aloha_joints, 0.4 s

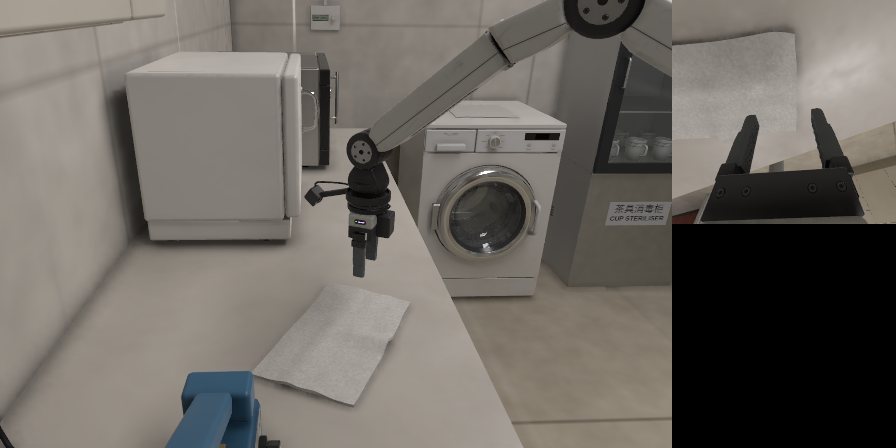R joints -12 56 75 0 49 -9, 655 111 72, 0 0 -100, 35 -93 0, 54. Camera 190 705 461, 61 -68 -40, -74 -67 1
[-0.202, 0.972, 1.317, -0.003, 0.848, -0.158, 0.79]

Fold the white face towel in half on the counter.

[-0.201, 0.965, 1.328, 0.004, 0.850, -0.133, 0.79]
